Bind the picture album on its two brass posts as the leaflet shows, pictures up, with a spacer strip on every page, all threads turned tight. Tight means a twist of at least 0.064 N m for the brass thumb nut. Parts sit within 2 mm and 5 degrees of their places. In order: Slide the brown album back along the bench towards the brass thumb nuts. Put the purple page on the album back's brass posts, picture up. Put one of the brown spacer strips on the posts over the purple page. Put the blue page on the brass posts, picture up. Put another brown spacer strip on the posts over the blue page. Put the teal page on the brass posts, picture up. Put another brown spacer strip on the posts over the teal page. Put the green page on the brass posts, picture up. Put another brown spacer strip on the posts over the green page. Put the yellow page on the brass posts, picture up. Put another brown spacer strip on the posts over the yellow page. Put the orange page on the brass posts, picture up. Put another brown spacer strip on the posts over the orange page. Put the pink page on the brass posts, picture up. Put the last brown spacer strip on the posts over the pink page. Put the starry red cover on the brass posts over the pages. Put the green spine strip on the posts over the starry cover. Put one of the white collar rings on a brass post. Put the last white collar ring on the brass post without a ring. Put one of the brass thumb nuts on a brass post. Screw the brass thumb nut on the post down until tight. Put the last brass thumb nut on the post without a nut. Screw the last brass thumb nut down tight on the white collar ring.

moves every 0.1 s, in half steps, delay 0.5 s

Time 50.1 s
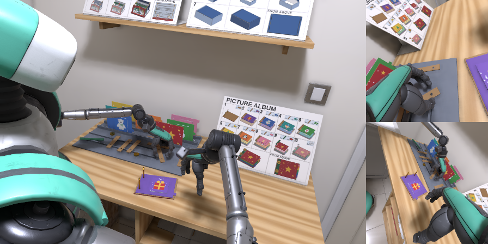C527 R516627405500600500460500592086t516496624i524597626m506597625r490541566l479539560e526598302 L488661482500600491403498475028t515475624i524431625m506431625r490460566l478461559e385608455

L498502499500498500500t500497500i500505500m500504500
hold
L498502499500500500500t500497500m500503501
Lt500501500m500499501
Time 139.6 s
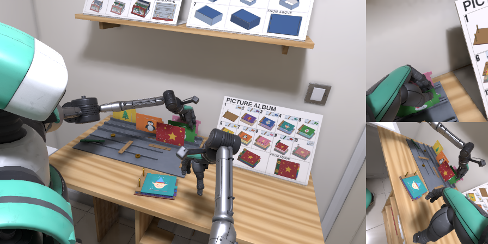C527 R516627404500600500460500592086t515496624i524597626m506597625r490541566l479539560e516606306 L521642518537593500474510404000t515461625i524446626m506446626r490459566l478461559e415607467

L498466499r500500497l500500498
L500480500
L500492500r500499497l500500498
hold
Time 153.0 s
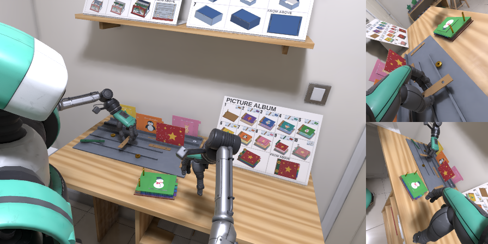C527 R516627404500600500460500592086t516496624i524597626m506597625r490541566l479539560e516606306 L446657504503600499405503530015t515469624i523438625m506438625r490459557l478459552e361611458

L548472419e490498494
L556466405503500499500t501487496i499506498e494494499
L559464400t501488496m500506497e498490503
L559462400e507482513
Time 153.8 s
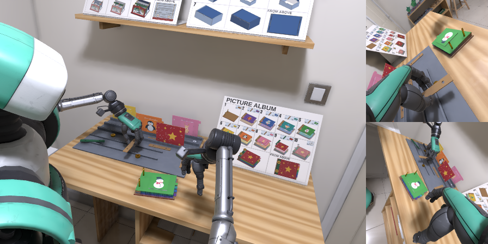C527 R516627404500600500460500592086t515496624i524597626m506597625r490541566l479539560e516606306 L456651486503600500405503530015t515468624i523438625m506438625r490457556l478458551e359610457

L543516432501484498500e539410533
L535524446499482497500t501485496e548380529
L526522462499484497500e554386522
L518520471499488497500e544426511
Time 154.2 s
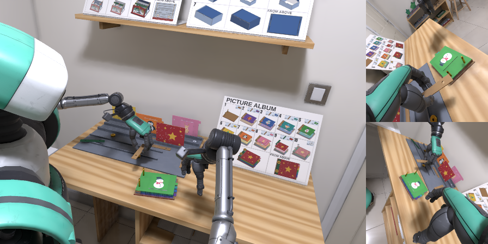C527 R516627404500600500460500592086t516496624i524597626m506597625r490541566l479539560e516606306 L468645465503600501404502529015t515469624i523438625m506438625r490457556l478458551e362604462

L511512485t501486496i500506498m499507497
Lt501487496
Lt501488496i500505498m499506497
Li499505499
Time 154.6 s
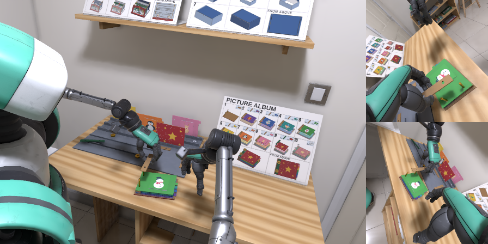C527 R516627404500600500460500592086t515496624i524597626m506597625r490541566l479539560e516606306 L477647449503600502402502519015t515469624i523438625m507439625r490457556l478458551e371583469

L498500499
L492502498t501485495i499506498m500507497
L483504497i499507498
L471510498499498502500
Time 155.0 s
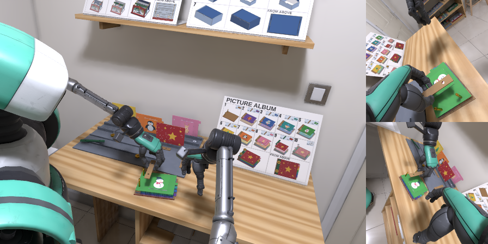C527 R516627404500600500460500592086t515496624i524597626m506597625r490541566l479539560e516606306 L479650445503600501401503514015t515469624i524438625m507439625r490457556l478458551e378573470

L467514493498498503500m499508497e445622476
L471514490
L478514494
L488510498
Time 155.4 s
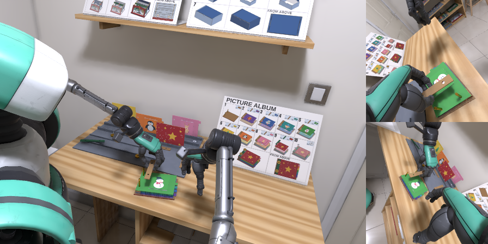C527 R516627404500600500460500592086t515496624i524597626m506597625r490541566l479539560e516606306 L479650445504600501401503514015t515468624i524438625m506438625r490457556l478458551e376575470

L497506498
hold
hold
hold
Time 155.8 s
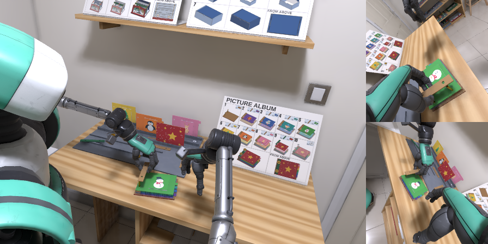C527 R516627405500600500460500592086t516496624i524597626m506597625r490541566l479539560e516606306 L473652444503600501401503513015t515468624i524438625m506438625r490457556l478458551e366596466

hold
hold
L499500502497500498500
L498500503496500495500
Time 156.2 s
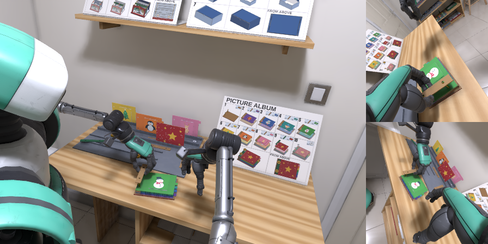C527 R516627404500600500460500592086t515496624i524597626m506597625r490541566l479539560e516606306 L472654443503600501401502513015t515468624i524438625m506438625r490457556l478458551e364599464

L496504502496498495500t502486496
L497506501
L500510500500500500500
L501510498
L500506500
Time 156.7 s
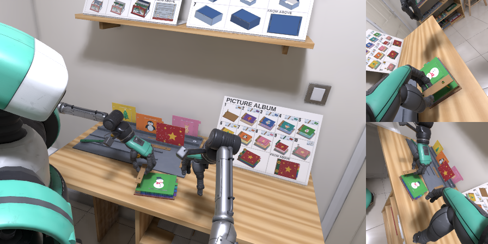C527 R516627404500600500460500592086t515496624i524597626m506597625r490541566l479539560e516606306 L472654444504600500401504513015t515468624i524438625m506438625r490457556l478458551e364600464

hold
hold
hold
L500504500
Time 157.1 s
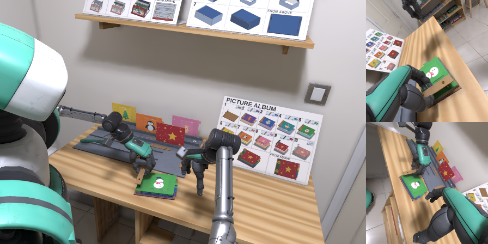C527 R516627404500600500460500592086t516496624i524597626m506597625r490541566l479539560e516606306 L471655444505600499401505512015t515468624i524438625m506439625r490457556l478458551e362602462

L500510500497500501500
L500518500
L500522500496500502500
L500520500
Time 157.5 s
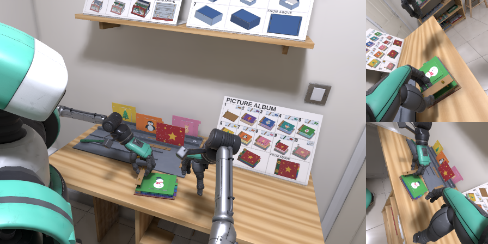C527 R516627404500600500460500592086t516496624i524597626m506597625r490541566l479539560e516606306 L471656444505600499401505512015t515468624i524438625m506439625r490457556l478458551e362602462

L500514500497502501500t501490497i499505498m500505498
Lt500497499i500502499m500502499
L499502502498500499500t500501500i500499500m500499500
Li500498501m500498501
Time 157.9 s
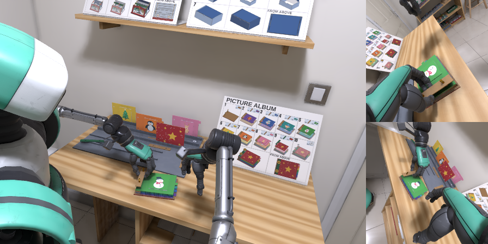C527 R516627404500600500460500592086t515496624i524597626m506597625r490541566l479539560e516606306 L471659444504600497401505512015t515468624i524438625m506439625r490457556l478458551e363602463

Lt500501500i500498501m500497501
Lt500502500i500497500m500497501
Lt500505500i500493500m500492501r500501501l500501501
Lt500506500i500490500m500489500r500501502
